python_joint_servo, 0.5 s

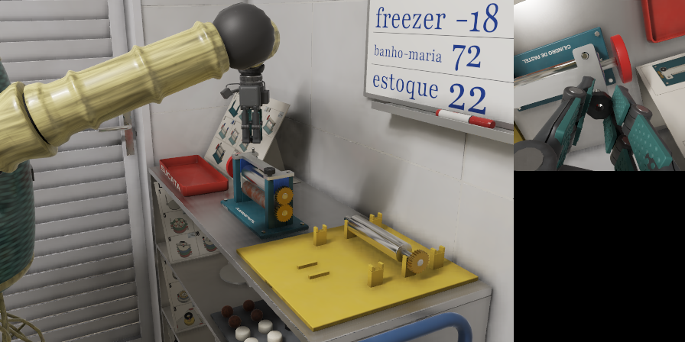R joints 111 18 71 85 111 81 -78, 797 57 204, 0 0 -100, 64 77 0, 23. Torso joints 695. Base. Camera 88 -1170 546, 48 82 -30, 86 -51 -2
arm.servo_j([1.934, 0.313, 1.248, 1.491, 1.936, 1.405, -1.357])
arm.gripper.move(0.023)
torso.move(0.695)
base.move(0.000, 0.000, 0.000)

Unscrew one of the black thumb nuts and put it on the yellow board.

arm.servo_j([1.944, 0.333, 1.243, 1.512, 1.940, 1.404, -1.315])
arm.gripper.move(0.014)
